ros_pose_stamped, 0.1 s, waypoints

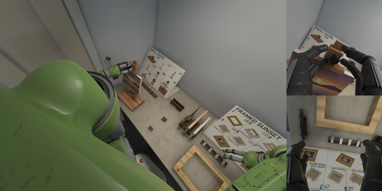R 436 -303 181, 0 0 -100, 0 100 0, 126, tips 18 -74 147, 18 74 147, -18 74 147, -18 -74 147. L 456 507 364, 98 -11 -18, -1 -88 48, 27, tips 19 21 146, 18 -21 146, -18 -21 147, -18 23 147. Base. Head 42 55. Camera 86 48 853, 42 38 -82, 66 -75 0
right_pose: {position: {x: 0.4361, y: -0.3030, z: 0.1814}, orientation: {x: 0.000, y: -1.000, z: 0.000, w: 0.001}}
right_gripper: {position: 0.1261}
right_thumb: {thumb_x: 0.0184, thumb_y: -0.0738, thumb_z: 0.1467}
right_index: {index_x: 0.0184, index_y: 0.0737, index_z: 0.1467}
right_middle: {middle_x: -0.0184, middle_y: 0.0737, middle_z: 0.1467}
right_ring: {ring_x: -0.0184, ring_y: -0.0736, ring_z: 0.1467}
left_pose: {position: {x: 0.4556, y: 0.5066, z: 0.3639}, orientation: {x: 0.752, y: 0.152, z: 0.611, w: 0.196}}
left_gripper: {position: 0.0267}
left_thumb: {thumb_x: 0.0187, thumb_y: 0.0214, thumb_z: 0.1464}
left_index: {index_x: 0.0184, index_y: -0.0213, index_z: 0.1464}
left_middle: {middle_x: -0.0184, middle_y: -0.0213, middle_z: 0.1466}
left_ring: {ring_x: -0.0184, ring_y: 0.0231, ring_z: 0.1466}
base: {forward: 0.0000, left: 0.0000, turn_left: 0.000}
head: {pan: 0.726, tilt: 0.965}

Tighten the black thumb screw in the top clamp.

right_pose: {position: {x: 0.4360, y: -0.3030, z: 0.1813}, orientation: {x: 0.000, y: -1.000, z: 0.000, w: 0.000}}
right_index: {index_x: 0.0184, index_y: 0.0736, index_z: 0.1467}
left_pose: {position: {x: 0.4579, y: 0.5109, z: 0.3609}, orientation: {x: 0.723, y: 0.255, z: 0.579, w: 0.277}}
left_gripper: {position: 0.0170}
left_thumb: {thumb_x: 0.0187, thumb_y: 0.0174, thumb_z: 0.1464}
left_index: {index_x: 0.0184, index_y: -0.0163, index_z: 0.1464}
left_middle: {middle_x: -0.0184, middle_y: -0.0181, middle_z: 0.1466}
left_ring: {ring_x: -0.0184, ring_y: 0.0213, ring_z: 0.1469}
base: {forward: 0.0001, left: 0.0004, turn_left: 0.000}
head: {pan: 0.715, tilt: 0.966}
